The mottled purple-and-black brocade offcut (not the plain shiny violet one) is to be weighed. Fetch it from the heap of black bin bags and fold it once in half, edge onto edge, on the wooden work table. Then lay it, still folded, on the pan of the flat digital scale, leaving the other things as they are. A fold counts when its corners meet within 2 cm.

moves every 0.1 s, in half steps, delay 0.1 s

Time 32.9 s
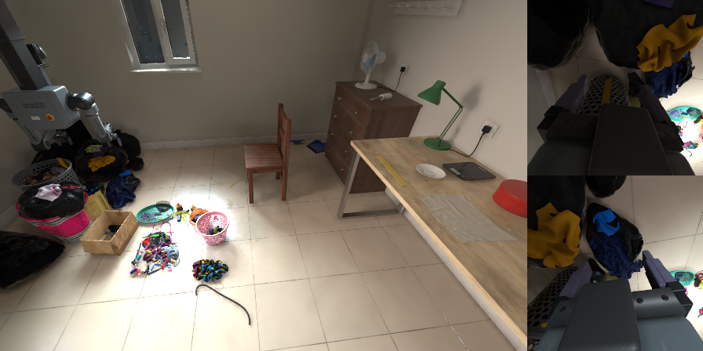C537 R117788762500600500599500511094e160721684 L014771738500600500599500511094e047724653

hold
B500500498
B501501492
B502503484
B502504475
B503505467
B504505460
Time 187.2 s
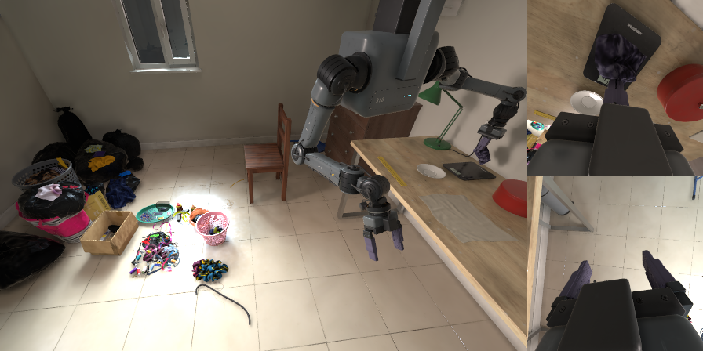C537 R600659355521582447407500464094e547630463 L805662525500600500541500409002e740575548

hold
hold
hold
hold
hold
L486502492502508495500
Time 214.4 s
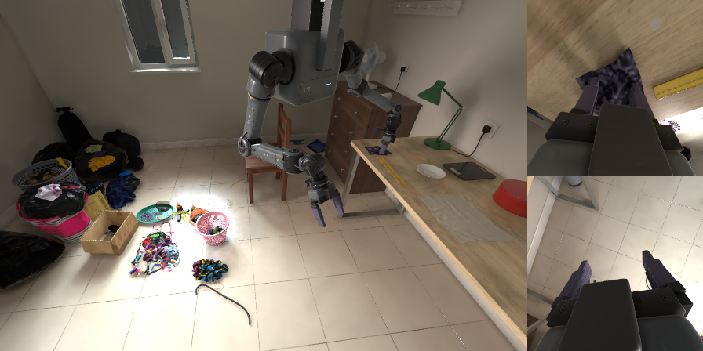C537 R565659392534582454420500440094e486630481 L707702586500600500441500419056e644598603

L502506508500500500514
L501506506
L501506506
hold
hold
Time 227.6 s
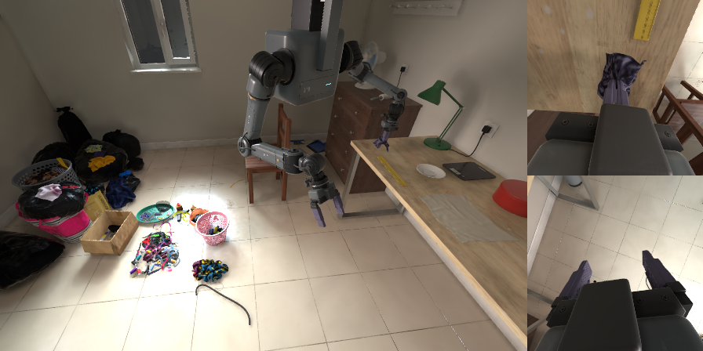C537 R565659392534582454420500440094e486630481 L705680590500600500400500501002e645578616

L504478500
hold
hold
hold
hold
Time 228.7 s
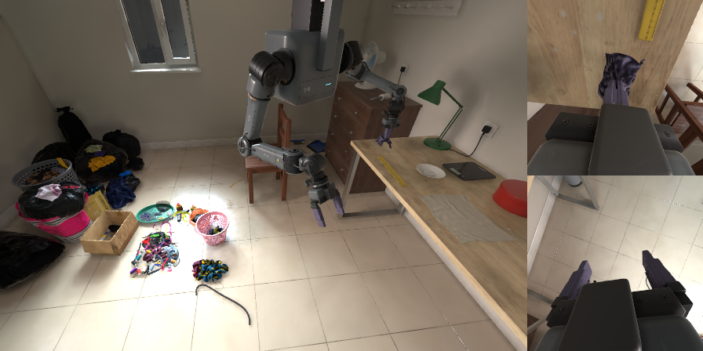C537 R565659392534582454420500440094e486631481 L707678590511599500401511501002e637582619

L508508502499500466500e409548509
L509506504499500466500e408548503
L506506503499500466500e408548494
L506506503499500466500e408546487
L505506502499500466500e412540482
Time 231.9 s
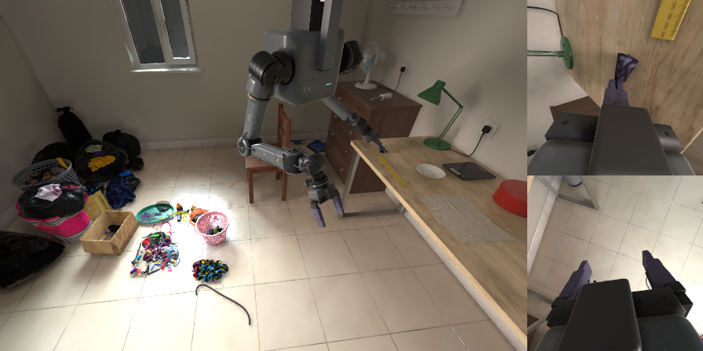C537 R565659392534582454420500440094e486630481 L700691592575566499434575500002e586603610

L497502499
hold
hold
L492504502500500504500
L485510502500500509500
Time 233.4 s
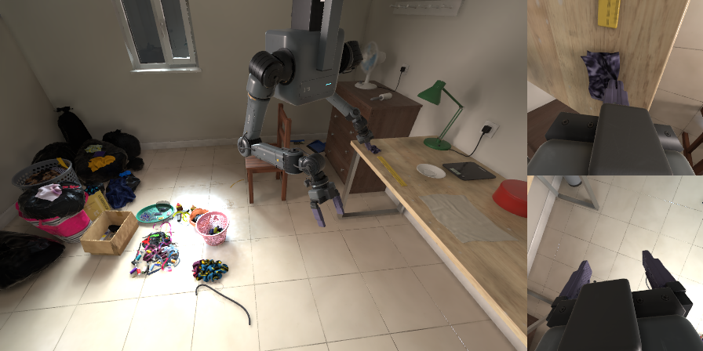C537 R565659392534582454420500440094e486630481 L685701592550586499414550500002e588599614

hold
hold
L498496501501502502515
L496492500
L496494500500500500500
hold
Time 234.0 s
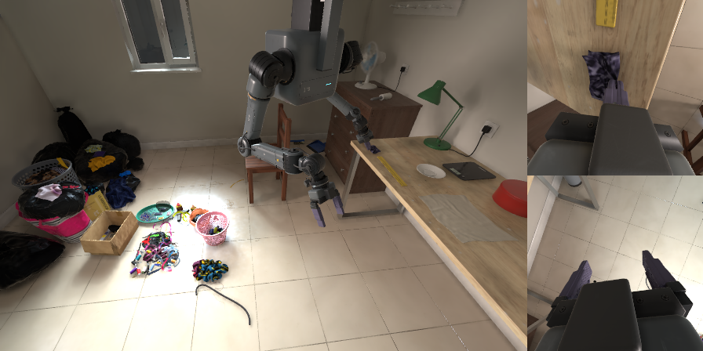C537 R565659392534582454420500440094e486630481 L685699592550587499413550501002e588598615

hold
L500498500
L496488500e487498498
L488478500e471500493
L487474501e463504486
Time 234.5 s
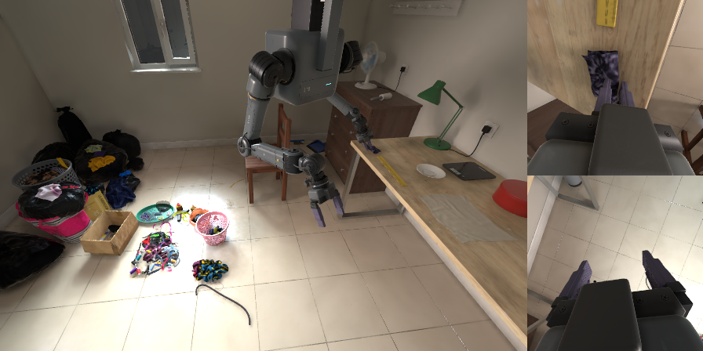C537 R565659392534582454420500440094e486630481 L684698592550587499413550501017e585598614

L488474500e463508482
L493484499e477504488
hold
hold
hold
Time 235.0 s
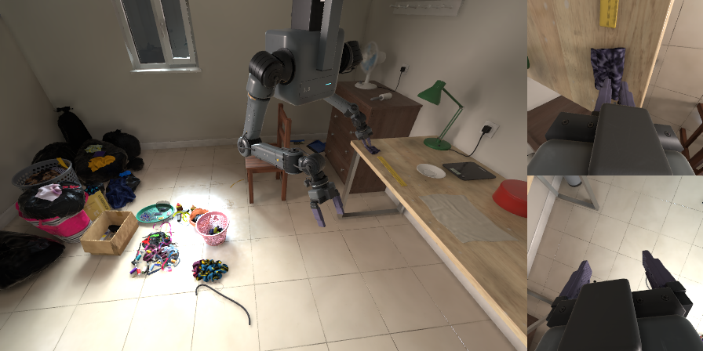C537 R565659392534582454420500440094e486630481 L681693592550587499413550501017e580599612

hold
L500498500500500509500
L501496497501500518500
L505494497499500523500
L503496496499500530500
L499494498501500534500
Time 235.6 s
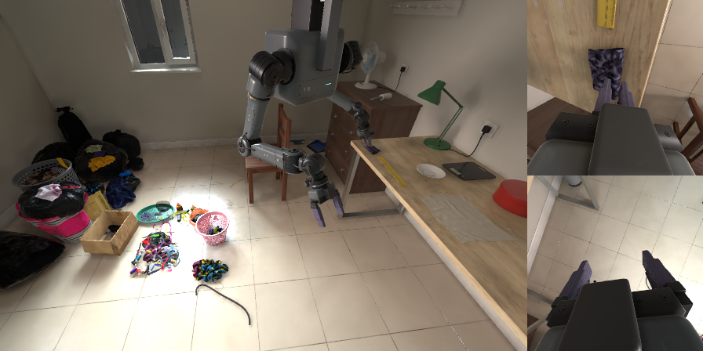C537 R565659392534582454420500440094e486630481 L681693591537593499407537501017e590599614

L501492497501500534500
L501492497501500534500
L501492497501500531500
L501492497501500527500
L499494498501498522500e566492500
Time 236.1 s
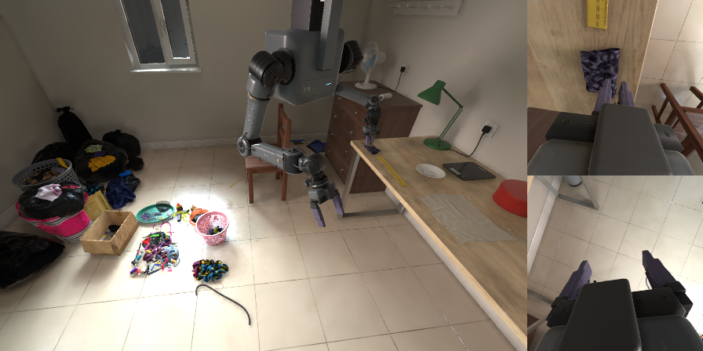C537 R565659392534582454420500440094e486630481 L682691591508600500400508501017e611600615

L497498499501498513500
hold
hold
hold
hold
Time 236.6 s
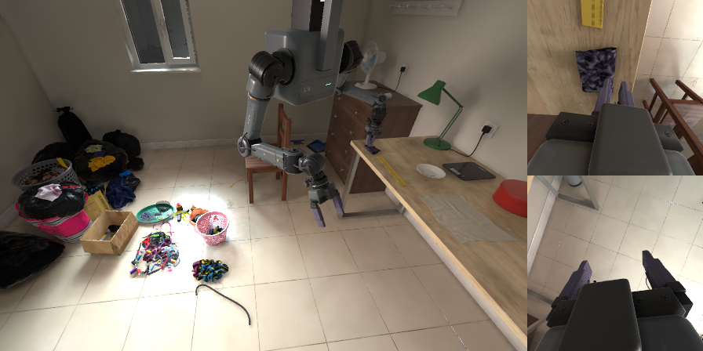C537 R565659392534582454420500440094e486630481 L681690591500600500400500500017e615599615

hold
hold
L503510501498498501507
L505520502498494501500
L508530502500490500500
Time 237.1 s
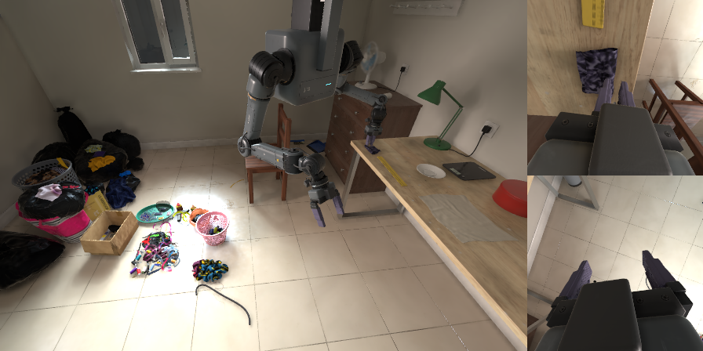C537 R565659392534582454420500440094e486630481 L682692591500600500400500498017e616600614

L507536501500488500500
L504530500
L503520501
L501516502
L500514500
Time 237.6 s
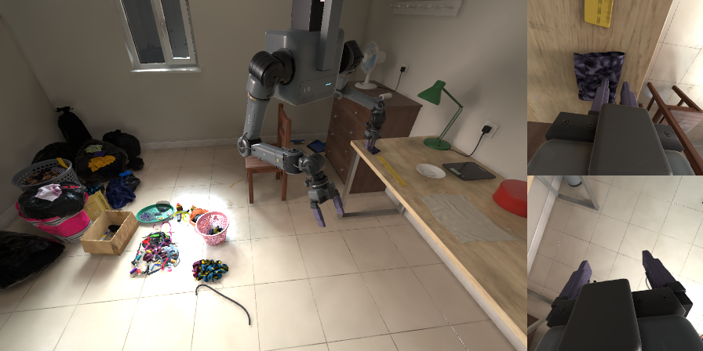C537 R565659392534582454420500440094e486630481 L683700591500600500400500493024e618602612

L498514501
L500510500
L500506500
hold
L500500500
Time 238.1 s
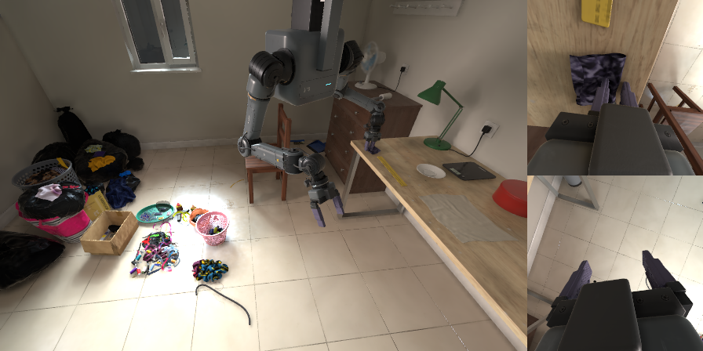C537 R565659392534582454420500440094e486630481 L683702591500600500400500493024e618603611

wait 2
L500502500
L500504500
L499506498
L500508500500500500494
L503508501
L506506499501498502489
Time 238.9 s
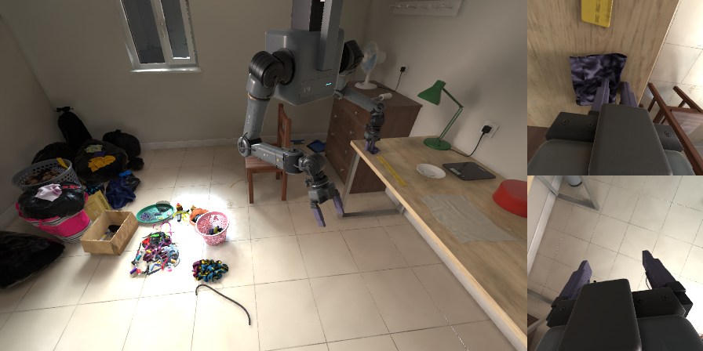C537 R565659392534582454420500440094e486630481 L683702591500600500400500493023e618603611

L506506499
L504506500498500501495
L507506501
L507506501
L507506501
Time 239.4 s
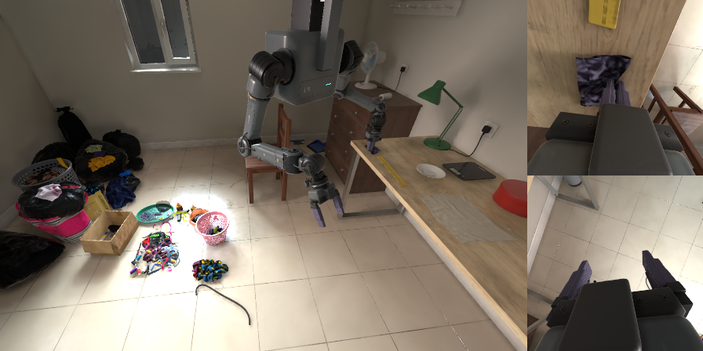C537 R565659392534582454420500440094e486630481 L686702591500600499400500493007e621603610

L507506501
L505504502500500500495
hold
hold
hold
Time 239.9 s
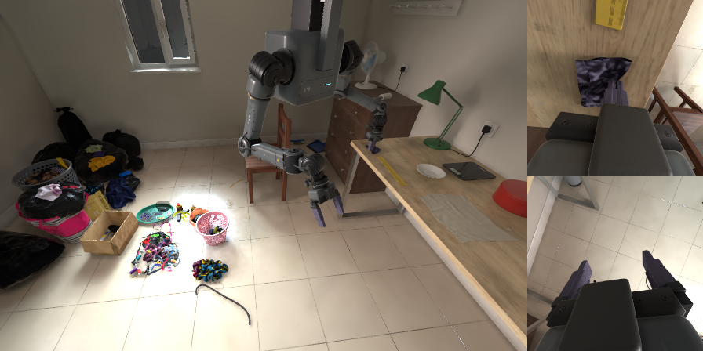C537 R565659392534582454420500440094e486630481 L687702591500600499400500493002e622603610

L500506500
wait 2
L497496499501500493500
L497488499503500485500
L496478500504498477500
L499468498503498473500
L501458497503500469500
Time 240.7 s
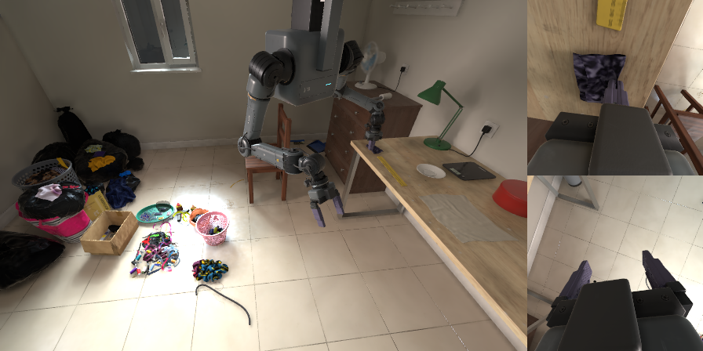C537 R565659392534582454420500440094e486631481 L687699591513599502401513492002e610601614

L506454494502500467500
L507452492501498465500
L509452491503498464500e414496493
L511456491503500464500e413512475
L518460488502500467500e425522464
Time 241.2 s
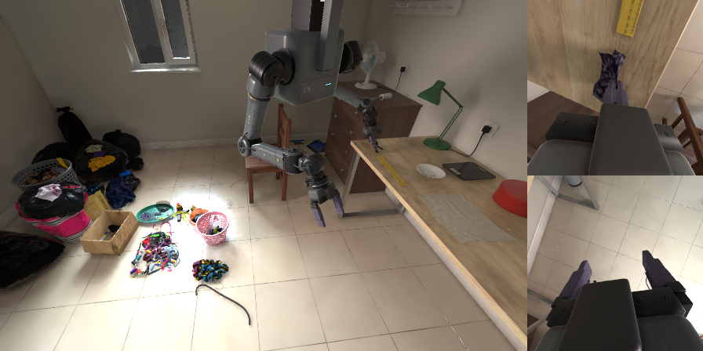C537 R565659392534582454420500440094e486631481 L688686589543590504410543492002e588599614

L536462478503498476500e463532461
L552466466502498483500e506530474
L565474460501500490500e537528484
L568482458501500493500e554530486
L570486457502498495500
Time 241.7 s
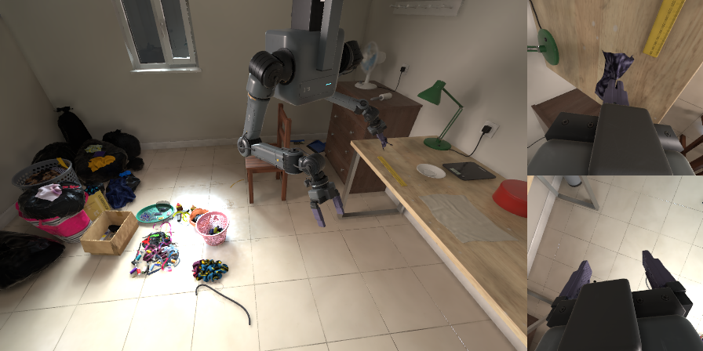C537 R565659392534582454420500440094e486630481 L701677581558581506419558492002e590607607

L570488457502498495500
L572486456501500493500
L570486457
L568486458502500495500
L569486455501498493500
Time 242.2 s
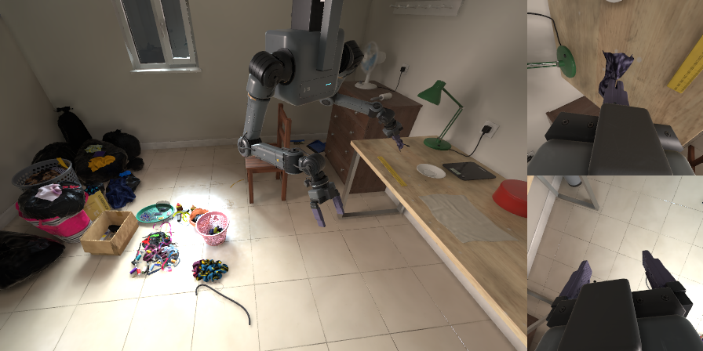C537 R565659392534582454420500440094e486630481 L720673569562578507422562492002e608614602

L569486455
L568486458500500496500
L559488465502500495500
L543492474502500495500
L522496486
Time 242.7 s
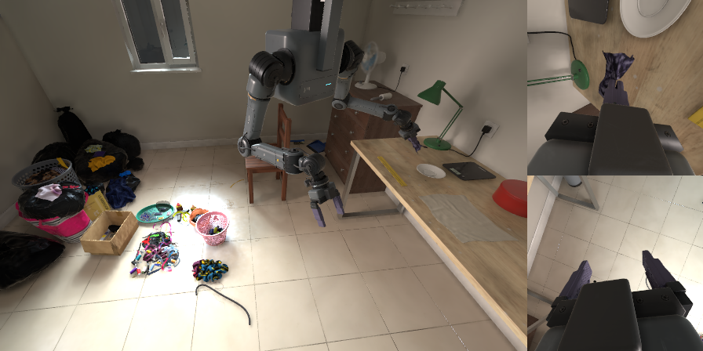C537 R565659392534582454420500440094e486630481 L738670558566575508426566492002e624616596

hold
L499500498
hold
hold
hold
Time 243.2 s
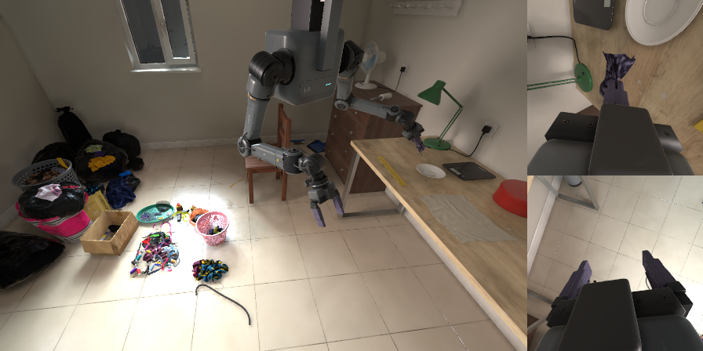C537 R565659392534582454420500440094e486631481 L740669557566574508426567492002e625616595

hold
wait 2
B503502500
B510506500
B521511500
B531517500
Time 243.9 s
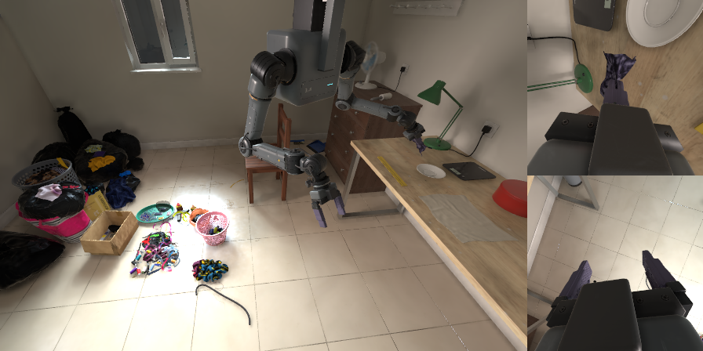C537 R569659390534582454420500440094e490631479 L744670555566574508426567492002e629616593

B540522500
L504498500 B546526500
B551529499
B554531499
B556531500
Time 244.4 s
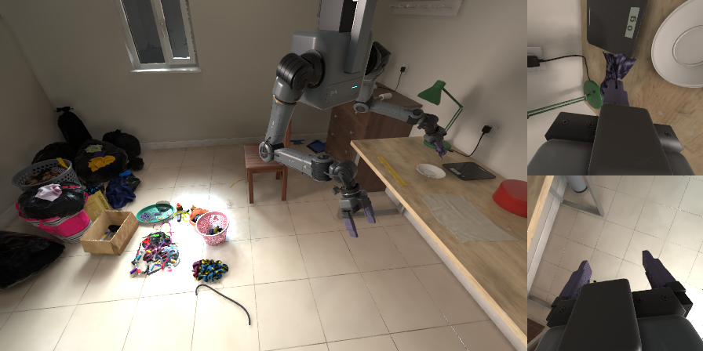C537 R597659377534582454420500441094e518631467 L772669542567574508426567492002e657616581

B555531500
B552529500
B548526500
B542523500
B533519499
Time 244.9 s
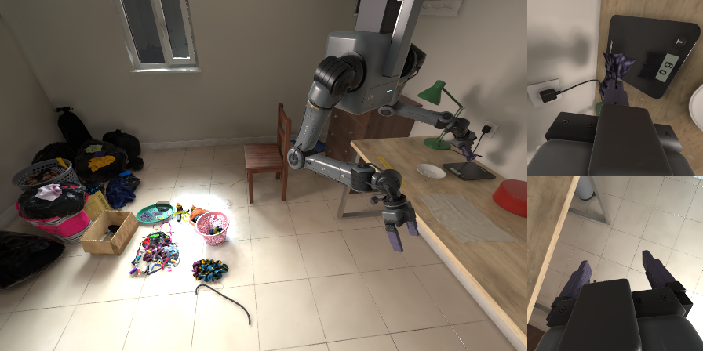C537 R626659364534582454420500441094e547631454 L801669529567574508426567492002e686616567

B524514499
B514508500
hold
hold
hold
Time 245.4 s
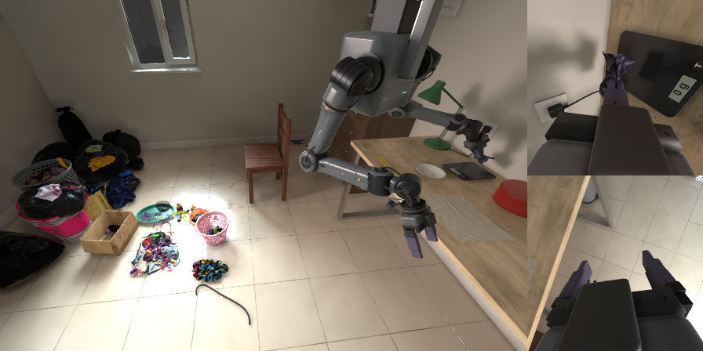C537 R633659361534582454419500441094e554631451 L808669526566574508426567492002e693616564

hold
hold
hold
hold
hold
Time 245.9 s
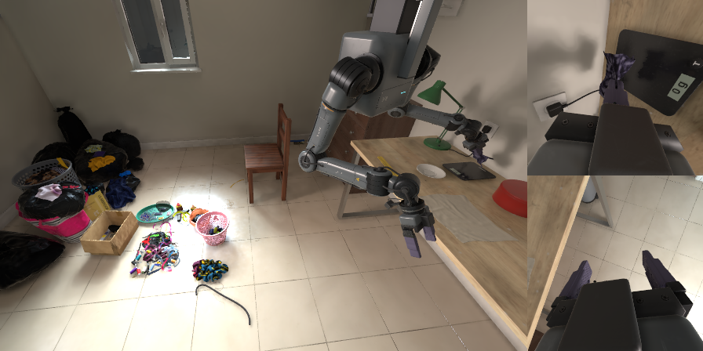C537 R633659361534582454419500441094e554631451 L808669526566574508426567492002e693616564

hold
hold
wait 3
L510508501
L521516500
L532520500499500498500
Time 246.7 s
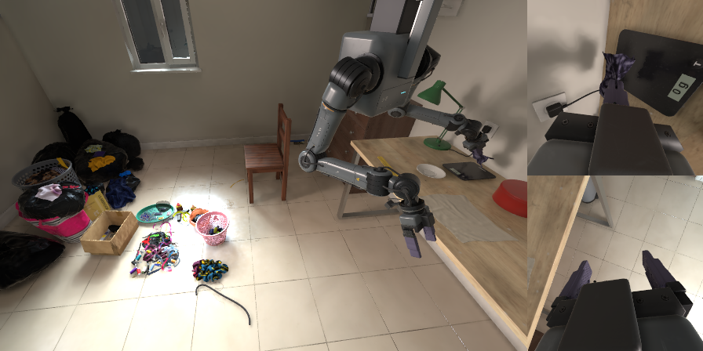C537 R633659361534582454419500441094e554631451 L809671526566574508426567492002e695616563

L538526502
L539528501
L537528500501500497500
L527530499
L513530499
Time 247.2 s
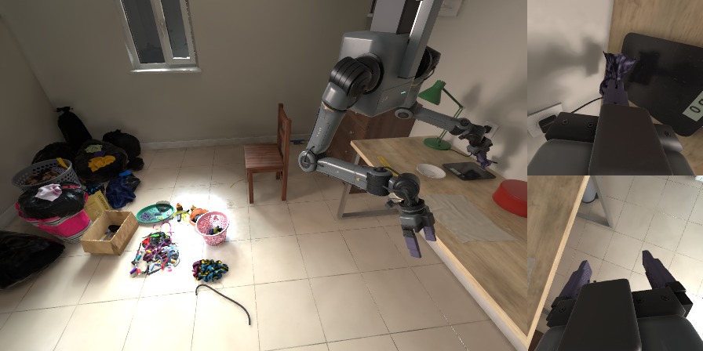C537 R633659361534582454419500441094e554631451 L819678526568573508427568492002e703616558

L497522499
L483516498498500501500
L473514497499500503500
L473516497
L476518497500500504500
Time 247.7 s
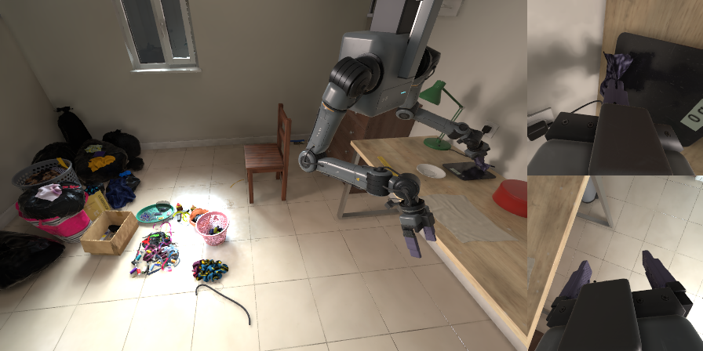C537 R633659361534582454420500441094e554631451 L816684525567574508426567492002e701616558

L478518498499500507500
L478520498498500508500
L477522496498500508500
L477522496499500510500
L478524498500500512500
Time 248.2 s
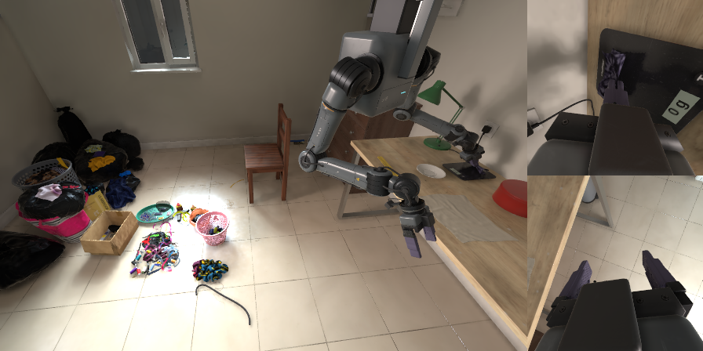C537 R633659361534582454419500441094e554631451 L810689524562578507422562491002e698618557

L480524497499500514500
L480522497497500515500
L482518496498498513500
L483516498500500512500
hold
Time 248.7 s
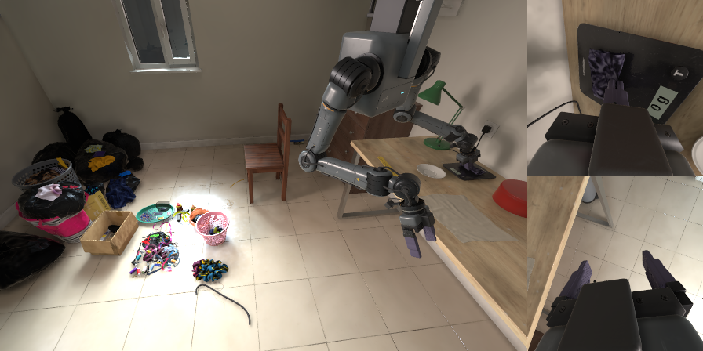C537 R633659361534582454419500441094e554631451 L805695524551586506415552490002e698620554

hold
L500500500
hold
hold
L503500501499500507500
L507502501499500514500
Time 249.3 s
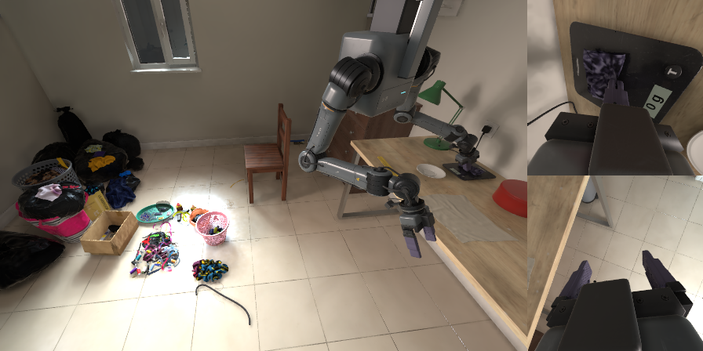C537 R633659361534582454420500441094e554631451 L804696524549587506414550491002e699620553

L510502501497498520500
L510502501497498524500
L508502502497500527500
L508502502496500525500
L507502501498500522500
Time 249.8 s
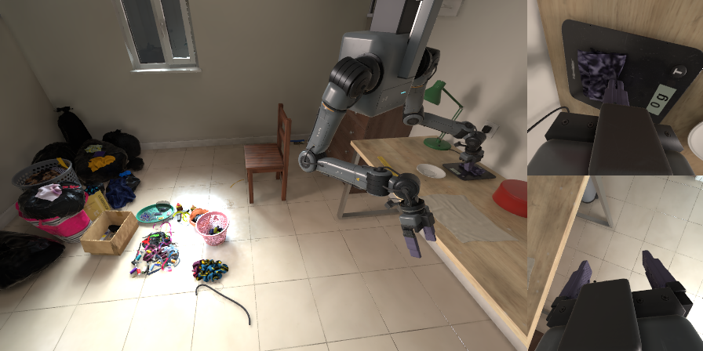C537 R633659361534582454419500441094e554630451 L806696524530595503405530489002e710619544

L504500500498500517500
L502500499
hold
hold
hold
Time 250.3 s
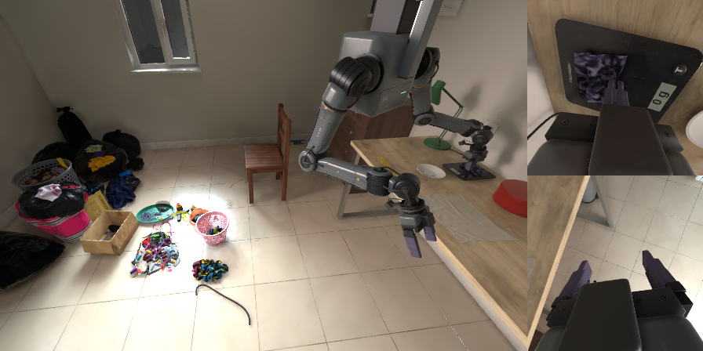C537 R633659361534582454420500441094e554631451 L807697524521598502403521489002e715617540

hold
L504498500501500502516
L510496501
hold
hold
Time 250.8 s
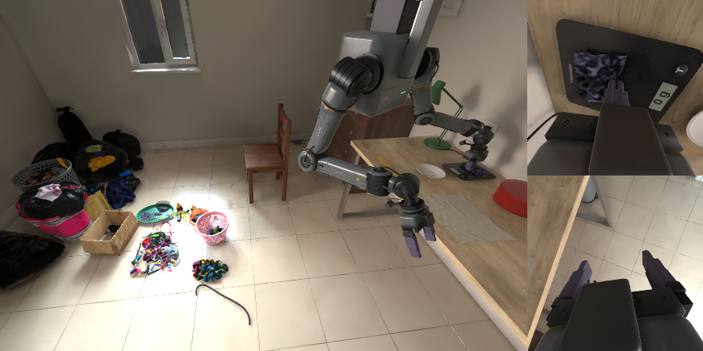C537 R633659361534582454419500441094e554631451 L809696524520598503403520489002e717616540

hold
hold
L500492500
L497484499
L495480498
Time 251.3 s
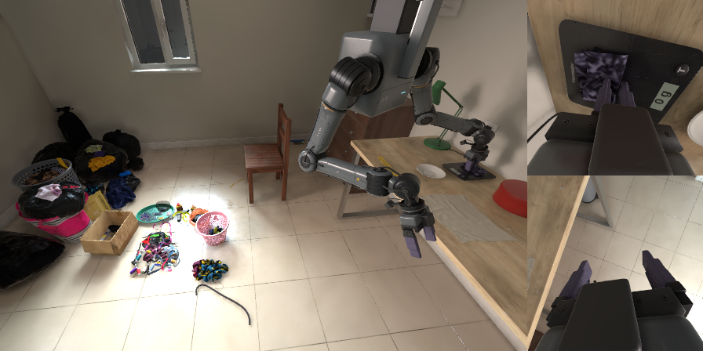C537 R633659361534582454419500441094e554631451 L808695524520598502403520489018e716617540

L493476499499500498500
L490472499500500496500
L483472498502500492500
L476476495503500485500
L474478494503500480500
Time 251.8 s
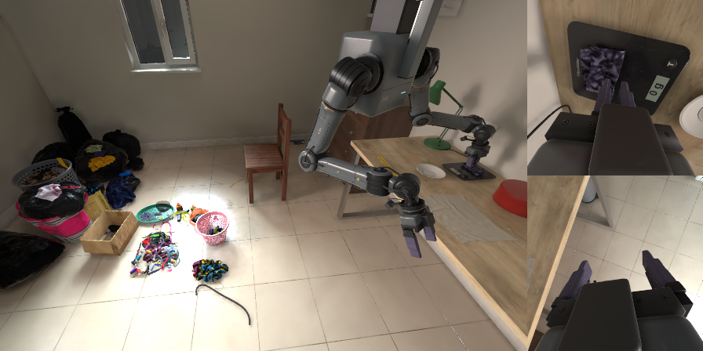C537 R633659361534582454419500441094e554631451 L805688524526597503404526489018e708620543

L474482494502500483500
L481486495502500487500
L491492496501500493500
hold
hold
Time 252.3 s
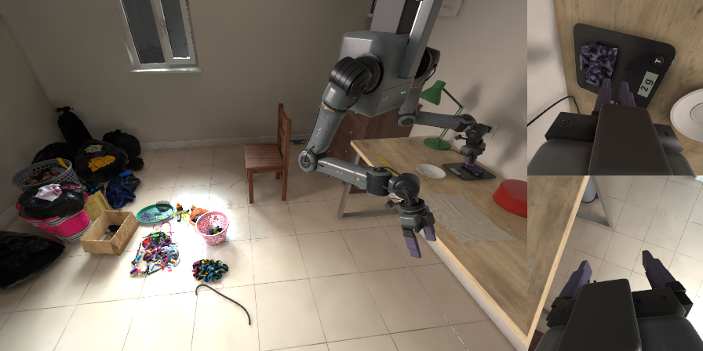C537 R633659361534582454419500441094e554631451 L800684522537593505408537489018e699622549

hold
L503500501499500507500
L505502502498500517500
L510502501497500524500
L510504501498500529500
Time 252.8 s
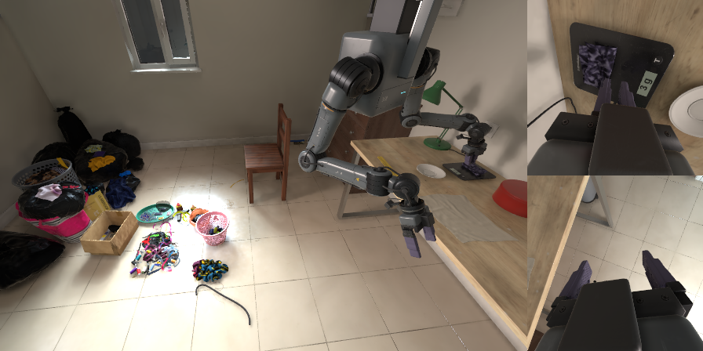C537 R633659361534582454419500441094e554631451 L801684523526596504404527489018e705622542

L510504501496502530500
L510502501496502530500
L507500501497500527500
L504500500497500520500
L503500501500500512500
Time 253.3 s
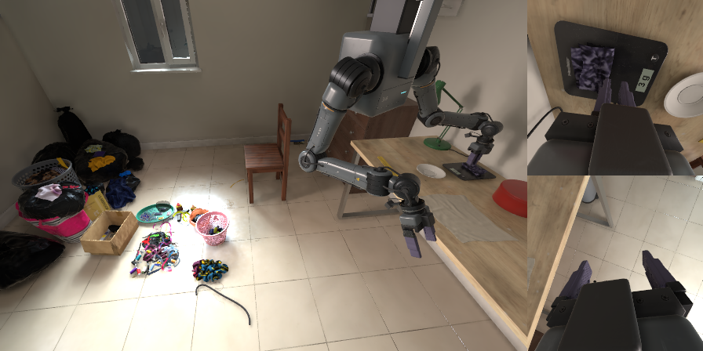C537 R633659361534582454420500441094e554630451 L803685523502600500401502489018e722615532

hold
L500500500
hold
hold
hold
L505498504500492500500
